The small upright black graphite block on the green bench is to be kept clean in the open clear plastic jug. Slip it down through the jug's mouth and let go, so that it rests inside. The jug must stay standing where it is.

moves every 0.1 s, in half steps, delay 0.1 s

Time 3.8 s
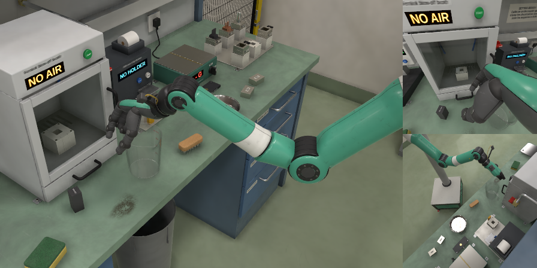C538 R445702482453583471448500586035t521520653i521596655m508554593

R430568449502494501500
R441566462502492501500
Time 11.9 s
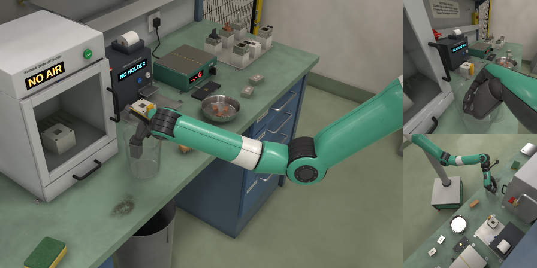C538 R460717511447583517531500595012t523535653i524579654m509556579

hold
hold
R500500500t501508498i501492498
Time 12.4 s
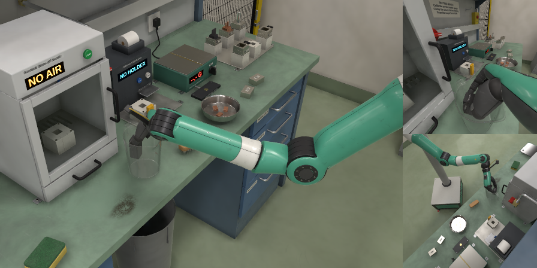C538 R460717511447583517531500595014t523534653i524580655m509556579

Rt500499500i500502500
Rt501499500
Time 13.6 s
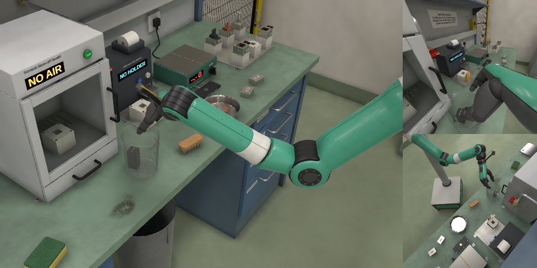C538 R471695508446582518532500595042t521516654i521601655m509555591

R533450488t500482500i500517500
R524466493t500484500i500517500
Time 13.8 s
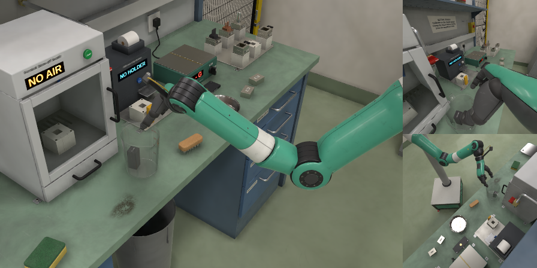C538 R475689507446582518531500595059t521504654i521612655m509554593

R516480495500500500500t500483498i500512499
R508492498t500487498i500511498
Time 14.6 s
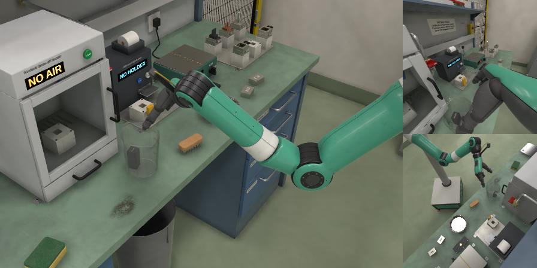C538 R477686506446582518531500595086t521486652i521629653m509554593

hold
hold
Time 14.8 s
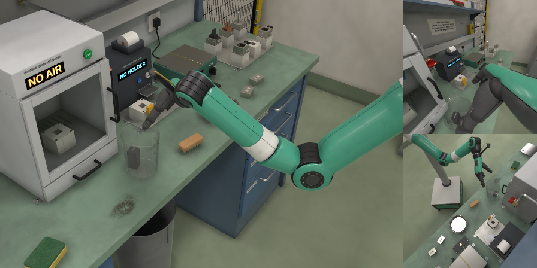C538 R477686506446582518531500595086t521486652i521629653m509554593

hold
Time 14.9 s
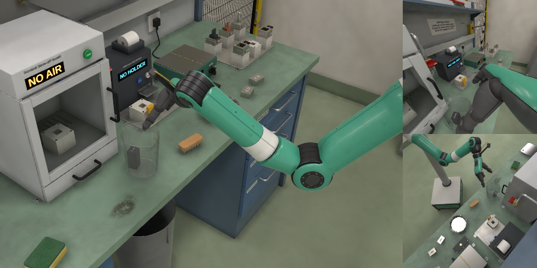C538 R477686506446582518531500595086t521486652i521629653m509554593

hold
hold
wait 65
done
